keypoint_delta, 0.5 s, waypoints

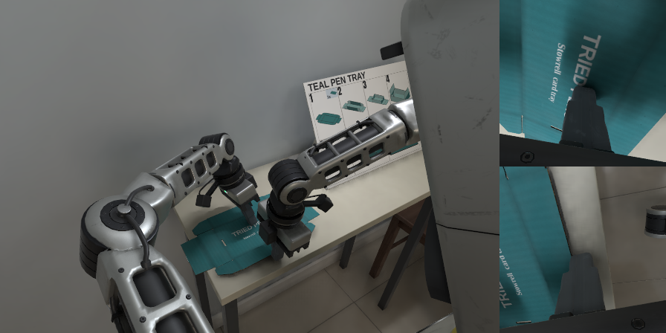R 54 509 398, -5 100 8, 52 9 -85, 0. L -2 513 504, 34 94 -6, -50 24 83, 0. Base. Camera 529, -1 58 82, 100 1 0

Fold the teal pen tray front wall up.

R504487493473487542477497536 L501510500498501502502499494 B500500500
